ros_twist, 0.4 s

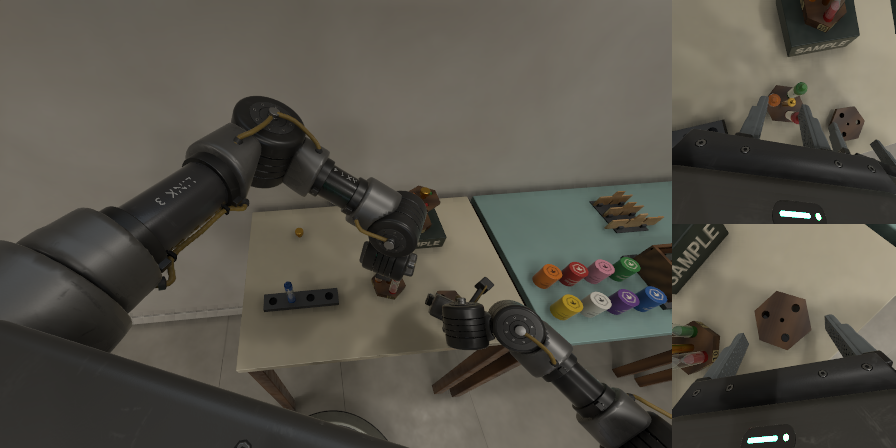R 479 -188 57, 55 -14 -83, -25 -97 0, 105. L 519 -9 145, 51 -5 -86, -7 -100 2, 42. Base. Head 15 51. Camera 123 18 757, 61 16 -78, 25 -97 0

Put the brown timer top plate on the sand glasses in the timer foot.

right_twist: {linear: {x: -0.001, y: 0.004, z: 0.000}, angular: {x: 0.00, y: 0.00, z: 0.00}}
right_gripper: {position: 0.105}
left_twist: {linear: {x: 0.077, y: 0.186, z: -0.029}, angular: {x: -0.12, y: 0.33, z: 0.57}}
left_gripper: {position: 0.042}
cmd_vel: {linear: {x: 0.000, y: 0.000}, angular: {z: 0.000}}
head: {pan: 0.00, tilt: 0.00}
